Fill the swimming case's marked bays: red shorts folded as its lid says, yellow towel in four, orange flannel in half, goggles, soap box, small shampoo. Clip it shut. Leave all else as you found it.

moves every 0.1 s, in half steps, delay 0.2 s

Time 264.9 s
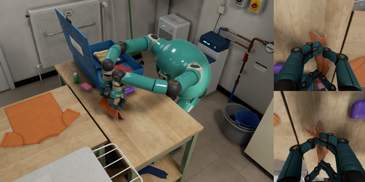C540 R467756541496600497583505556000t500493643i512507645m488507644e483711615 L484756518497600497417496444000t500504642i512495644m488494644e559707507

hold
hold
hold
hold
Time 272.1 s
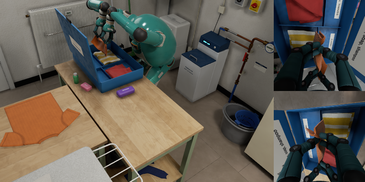C540 R436730690477596484579528554000t500493643i512507644m488506644e415693763 L452729667477596484421472446000t500504642i512495644m488494644e515689623

B499495500
hold
hold
hold
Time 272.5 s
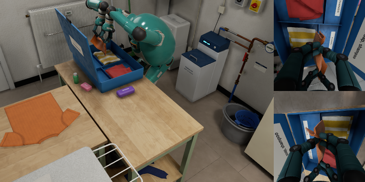C540 R435730693477596484579528554000t500493643i512507644m488506644e414693765 L451729670477596484421472446000t500504642i512495644m488494644e514689625

hold
hold
hold
hold
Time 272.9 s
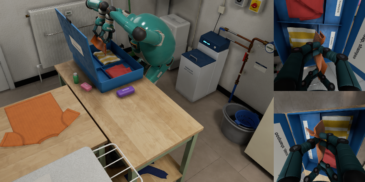C540 R435730692477596484579528554000t500493643i512507644m488506644e414693765 L451729669477596484421472446000t500504642i512495644m488494644e514689625

hold
hold
hold
hold
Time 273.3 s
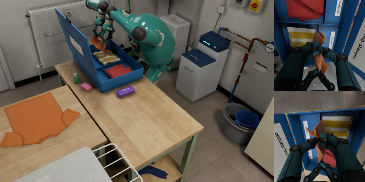C540 R435730692477596485579528554000t500493643i512507644m488506644e414693765 L451729669477596484421472446000t500504642i512495644m488494644e514689625

hold
hold
hold
hold
